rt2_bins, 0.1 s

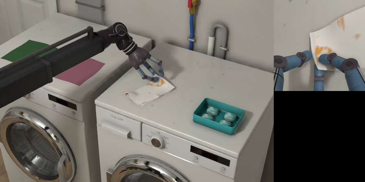R 480 -919 889, -32 -60 -73, 35 64 -68, 13, tips 0 -23 146, 8 4 145, -11 5 147. Camera -920 -501 1867, 79 -19 -58, -24 -97 -1

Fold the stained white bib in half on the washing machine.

0 129 127 128 128 128 128 161 128 124 128 132 130 127 124 130 128
